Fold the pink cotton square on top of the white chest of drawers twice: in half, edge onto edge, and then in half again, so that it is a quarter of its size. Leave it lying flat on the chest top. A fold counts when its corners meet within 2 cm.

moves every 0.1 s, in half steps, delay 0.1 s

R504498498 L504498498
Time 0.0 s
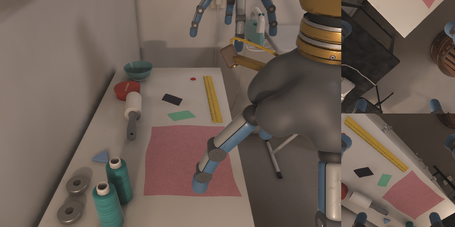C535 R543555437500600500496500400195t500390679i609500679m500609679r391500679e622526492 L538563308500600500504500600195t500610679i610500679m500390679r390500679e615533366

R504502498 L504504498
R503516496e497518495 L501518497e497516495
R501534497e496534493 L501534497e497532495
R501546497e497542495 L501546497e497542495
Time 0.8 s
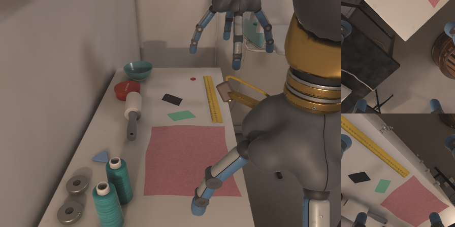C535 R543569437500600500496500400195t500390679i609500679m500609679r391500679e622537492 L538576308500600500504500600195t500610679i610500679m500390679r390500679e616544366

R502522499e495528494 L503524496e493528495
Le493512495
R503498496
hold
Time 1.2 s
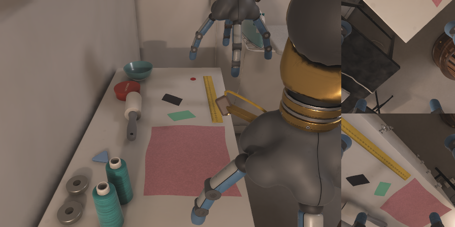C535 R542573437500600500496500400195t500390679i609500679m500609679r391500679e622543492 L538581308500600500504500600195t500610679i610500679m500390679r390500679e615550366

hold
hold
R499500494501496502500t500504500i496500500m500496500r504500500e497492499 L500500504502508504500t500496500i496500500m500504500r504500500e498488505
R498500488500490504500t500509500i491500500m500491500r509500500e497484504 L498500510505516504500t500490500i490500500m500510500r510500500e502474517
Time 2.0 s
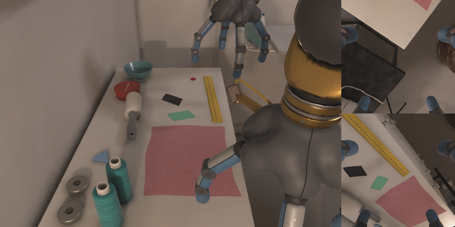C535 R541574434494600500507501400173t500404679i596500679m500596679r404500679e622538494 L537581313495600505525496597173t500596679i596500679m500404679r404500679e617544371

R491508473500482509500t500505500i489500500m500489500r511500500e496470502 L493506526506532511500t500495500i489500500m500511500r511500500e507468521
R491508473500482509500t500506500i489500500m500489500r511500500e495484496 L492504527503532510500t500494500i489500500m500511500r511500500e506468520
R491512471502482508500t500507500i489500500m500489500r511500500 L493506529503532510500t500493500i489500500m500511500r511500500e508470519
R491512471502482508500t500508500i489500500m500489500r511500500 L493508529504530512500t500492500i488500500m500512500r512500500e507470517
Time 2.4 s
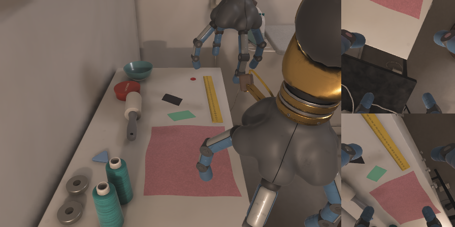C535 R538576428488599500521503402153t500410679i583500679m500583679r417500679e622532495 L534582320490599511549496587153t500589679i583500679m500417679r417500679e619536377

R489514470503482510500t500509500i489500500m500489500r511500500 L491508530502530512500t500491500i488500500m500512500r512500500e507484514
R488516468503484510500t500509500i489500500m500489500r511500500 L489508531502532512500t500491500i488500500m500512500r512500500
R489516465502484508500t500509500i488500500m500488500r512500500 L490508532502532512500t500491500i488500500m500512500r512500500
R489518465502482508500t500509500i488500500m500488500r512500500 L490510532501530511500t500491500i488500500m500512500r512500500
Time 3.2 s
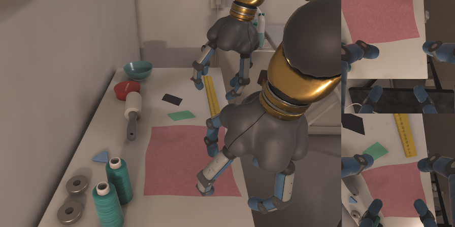C535 R531584414476597500547512412103t500433679i556500679m500556679r444500679e618535489 L528587335479596520584507554102t500567679i555500679m500445679r445500679e624537383

R487524462504482507500t500512500i487500500m500487500r513500500 L490512537500530513500t500488500i487500500m500513500r513500500e507512505
R484526461504484507500t500513500i487500500m500487500r513500500 L488516538498530514500t500487500i487500500m500513500r513500500e506516503
R484526461505484509500t500513499i494500499m500494499r506500499e489520470 L486518541498530514500t500487500i494500500m500506500r506500500e509520504
R486528460506484508500t500513499i494500499m500494499r506500499e488524468 L485520544498530514500t500487500i494500500m500506500r506500500e511522503
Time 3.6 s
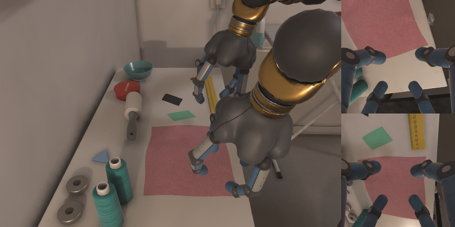C535 R527590406471596500557518420072t500449679i541500679m500541679r459500679e616537484 L525591345475594525593516532071t500551679i540500679m500460679r460500679e627540386

R488528464505486506500t500513500i496500500m500496500r504500500 L485522544497530515500t500487500e508524503
R487526466503488505500t500502499i494500498m500494498r506500498 L487522543497530515500t500495498i489500497m500511497r511500497e507524501
R491518473503490505500t500508497i482500494m500482494r518500494 L490518537498524513500t500498500i498500500m500502500r502500500
R495512482502492504500t500503500i499500500m500499500r501500500 L493512526498516510500t500498500
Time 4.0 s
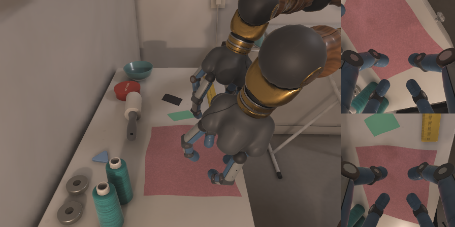C535 R523596399467594500565523427055t500460678i535500678m500535678r465500678e613540478 L521596355471591529596527510052t500538678i533500678m500467678r467500678e630545388

R499506489501496502500t500508499i493500498m500493498r507500498 L497506511
Rt500497502i509500503m500509503r491500503 L501500502501502502500i502500500m500498500r498500500
Rt500500501i502500501m500502501r498500501
Rt500498501i507500502m500507502r493500502
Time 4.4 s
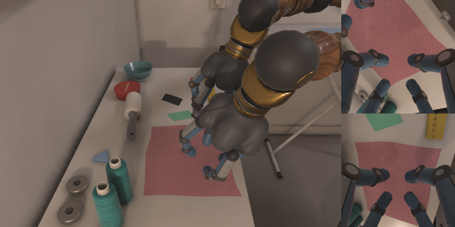C535 R522598397466594500566524429047t500465678i531500677m500531677r469500677e613541476 L520597358470591530595530504052t500536679i535500679m500465679r465500679e631547388

hold
Ri503500501m500503501r497500501 L501498497
R503496496
hold
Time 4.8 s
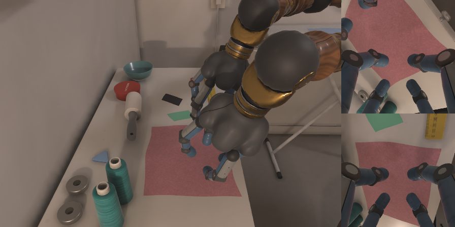C535 R522598397466594500566524429052t500464679i536500679m500536679r464500679e613541476 L520597358470591530595530504052t500536679i535500679m500465679r465500679e631547388

hold
R504498498
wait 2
R496512500 L497512499
R489528501 L491528500
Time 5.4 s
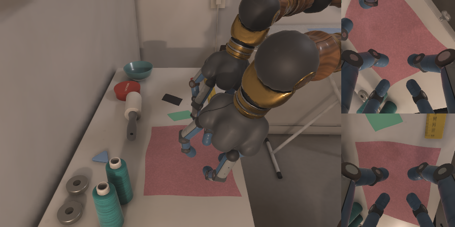C535 R522598397466594500566524429052t500464679i536500679m500536679r464500679e613541476 L519597358470591530595530504052t500536679i536500679m500464679r465500679e631547388

R488544499 L487546500
R488556499 L487556500e493522483
R496556500 L494558501e498522488
R502550499 L500548500
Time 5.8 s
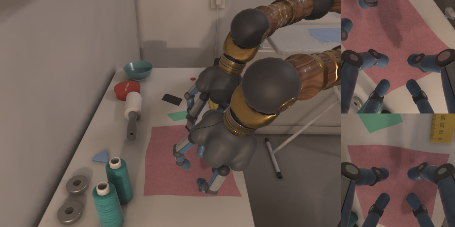C535 R519609397467594500566524429052t500464679i536500679m500536679r464500679e613546474 L516609358471591530595530504052t500536679i536500679m500464679r465500679e630551386

R504534498 L504534500
R504518498 L504518498
R501516497 L501516497
Ri504502502m503504502 Lt500505502r498502501
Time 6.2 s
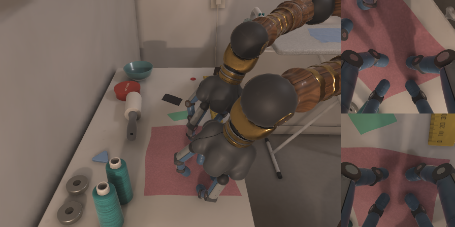C535 R520614397466594500566524429049t500464679i533498677m498533677r464500679e614549474 L517614359470591530595530504047t500532677i536500679m500464679r466498678e631554385

Ri505503502 L498514496t500506503
R497514499i506504503m504506503 Lt500507503r496503502
R500514500 L501514497t500508504
R506510499i507505503m504507503 L505510497t500509504
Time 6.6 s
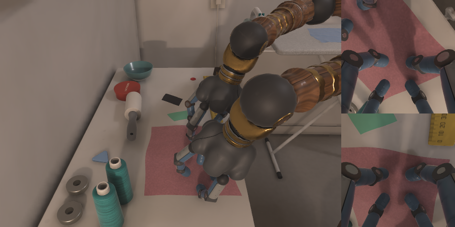C535 R520614397466594500566524429049t500464679i533498677m498533677r464500679e614550473 L517614359471591530595529505047t500532677i536500679m500464679r467498677e630554384

R518508500501502502500i507505504m505508504 L514508497501502502500t500510505r495504503
R531506499501504502500i508506504e508504516 L526506498501504502500t500511505r494504503
R542504498500504500500i509506504m506510504 L538506498500504500500t500513505
R545506499500504500500i511506504m506510504 L540506499500504500500t500513505r493505503
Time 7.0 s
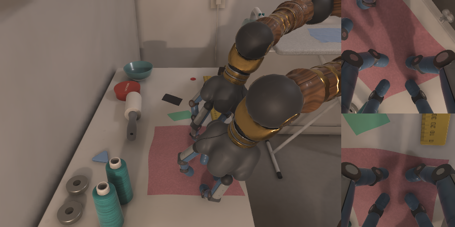C535 R523614397466594501565524428049t500464679i532499678m499532678r464500679e615550476 L520613358470590531595530503048t500532678i536500679m500464679r466499678e632555386

R544508497500504500500i511504504m505510504 L538508500500504500500t500513504
R536508499i511504504m505510504 L530510500500504500500t500513504e511506508
R526508498502502499500i511504504m504511504 L522510500t500513504
R515510499i511503504 L513510500501502497500t500513504r494504502
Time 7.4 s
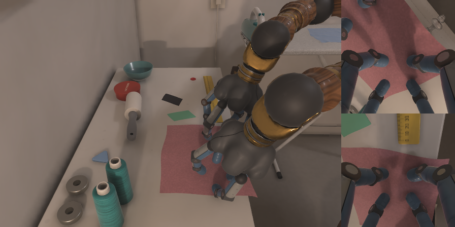C535 R531613398465594501563525426050t500464679i534501678m500534679r464500679e617551480 L526613359470590531595531500050t500534678i536500679m500464679r464500679e637557389

Ri511503504 Lt500513504
Ri512503504m504511504 Lt500513504r495504501
Lt500513504
Rt500497500i515503503m504515503r497500500 L505510497t500516504i503500500m500497500r492503501
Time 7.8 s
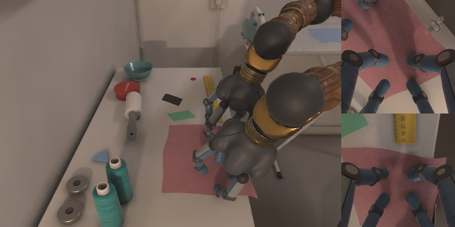C535 R532613398465594502563525426050t500464679i534501679m500534679r464500679e618552480 L527613359471591532595530500051t500535679i536500679m500464679r464500679e637557390

R504502498t500496500i518502503m504517503r496500500 L505500497t500518503i504500500m500496500r490503501
R504494498i519502503m504518503 L505490497500498500500t500519503r490503501
R505484497i516501503m503515503 L510482497500494500500t500515503r493501501
R508476498 L519476497499488498500r501498499
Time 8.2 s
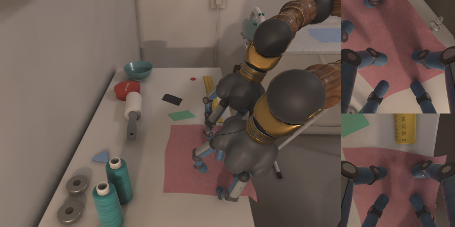C535 R532612398466594502563524426065t500460679i546502680m503545680r461500679e618551480 L528611359472591531596530501068t500548681i539500679m500461679r455503680e637556390

R519478501499500503500i501499500m499503500 L529478494499478498500t500497500r505497499
R534486505500500504500i490498498m497492498 L537488494498472496500t500489498
R542492507501500506500i488498497m496489497 L539496493498468496500t500487497e533498528
R543494505501500506500i490498498m497490498e515504524 L537498492498468496500r502499500e535498529
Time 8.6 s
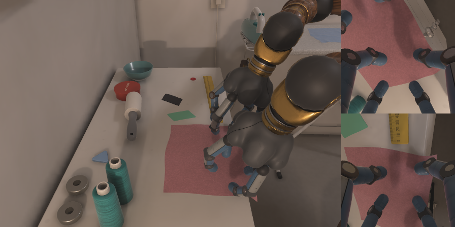C535 R537609398463593502562526426068t500460679i548501681m502548681r460500679e619551484 L534608358468592525594528517066t500546681i539500679m500461679r459501679e643555395

R546498505501500506500i495499499e516504526 L537498492497468499500e538502525
R547498507502500508500 L537498492498468501500
R551498507500500509500 L537498494498468501500
R551498507501500511500 L537498494499468503500
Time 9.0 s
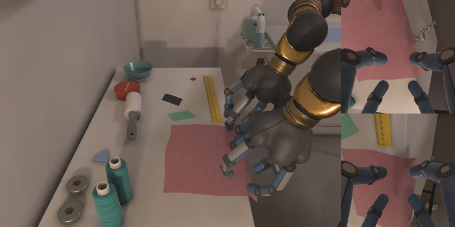C535 R547608400457590502560530426060t500460679i540500679m500540679r460500679e623552490 L542608356463592516587528541060t500540679i539500679m500461679r460500679e652555402

R541502505501500515500 L537498494500468504500
R531506504502500521500 L537500492501470506500
R519514501501500524500 L535502493501472511500e554508521
R508522498501500524500 L531504495502474517500
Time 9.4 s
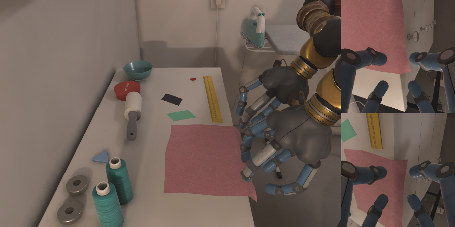C535 R555609402445583503556539427060t500460679i540500679m500540679r460500679e629556496 L549608354457590507573531560060t500540679i539500679m500461679r460500679e664557408

R503530496502500526500 L521512498503484523500
R501532497502500526500 L510524497502494530500
R501532497501500527500 L503534496501500536500
R499532498501500527500 L501538497501500536500
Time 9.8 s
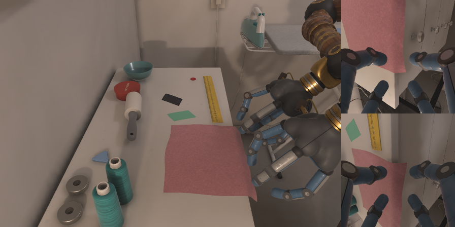C535 R554615402430571504547550427060t500460679i540500679m500540679r460500679e634562498 L552611354439579503559543568060t500540679i539500679m500461679r460500679e679565410

R496530500502500526500 L500542500501500536500
R490528498502500526500 L496540500501500536500
R479518500501500520500 L483532498501500531500
R474506498499500512500 L472522499501502524500e518550466
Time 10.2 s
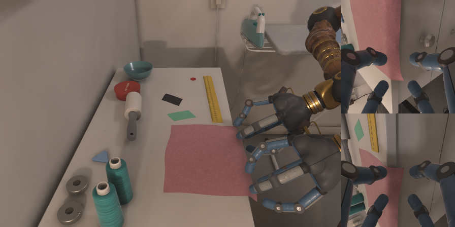C535 R552621402418557505536559428060t500460679i540500679m500540679r460500679e638570498 L550619354421561503546556569060t500540679i539500679m500461679r460500679e696583403

R478502500 L472512499501502515500e498528479
R484500499501500502500 L479504500e490512489
R493498499501500502500 L491498500
L498498501501500502500
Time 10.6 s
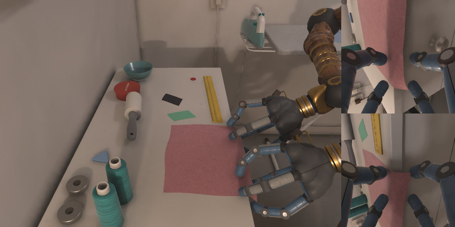C535 R547621402416553505534560427060t500460679i540500679m500540679r460500679e638570497 L544621354416553504541560569060t500540679i539500679m500461679r460500679e697590398

hold
hold
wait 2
L503498496
hold
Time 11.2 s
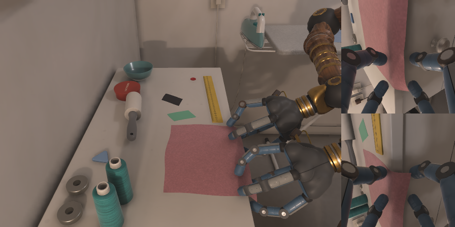C535 R547621402415553505534560427060t500460679i540500679m500540679r460500679e638570497 L544621354415553504541560569060t500540679i539500679m500461679r460500679e697590398

hold
hold
R504496498t500501500i499500500m500499500r501500500 L504496498t500499500i499500500m500501500r502500500
R505494497t500503499i494500498m500494498r505500498 L505494497t500496498i495500498m500505498r506500498
R506492499t500502500i497500500m500497500r502500500 L505492497t500497500i498500500m500502500r503500500
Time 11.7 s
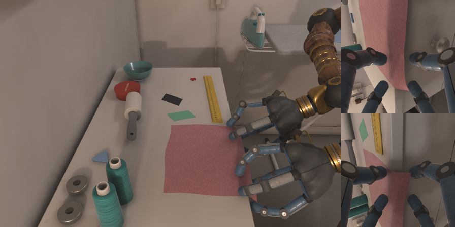C535 R547621402415553505534560427060t500460679i540500679m500540679r460500679e638570497 L544621354415553504541560569060t500540679i539500679m500461679r460500679e697590398

R504492500t500506500i493500500m500493500r507500500 L504492498t500493500i493500500m500506500r505500500
R504492498t500509501i497500501m500497501r508500501 L504492498t500491501i492500501m500508501
R504492498t500511500i494500500m500494500r511500500 L505494497t500494500i494500500m500511500r507500500
R505492497t500505500i495500500m500495500r505500500 L505494497t500495500i495500500m500505500r505500500
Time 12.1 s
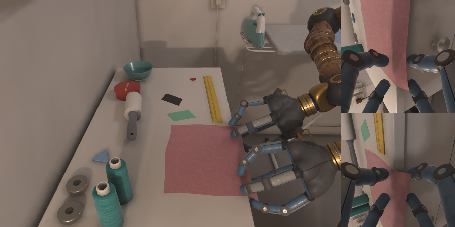C535 R548620402415553505534560427048t500466679i534500679m500534679r466500679e638570497 L545620354415553504541560569047t500533679i533500679m500466679r465500679e697590398

R505492497t500505500i492500500m500492500r505500500 L504492498t500495500i495500500m500505500r507500500
R504492498t500504500i489500500m500490500r505500500 L504492498m500505500
R504492498t500507500i493500500m500493500r508500500 L505494497t500493500i493500500m500507500r507500500
R505492497i494500500m500494500r505500500 L505494497m500505500r511500500
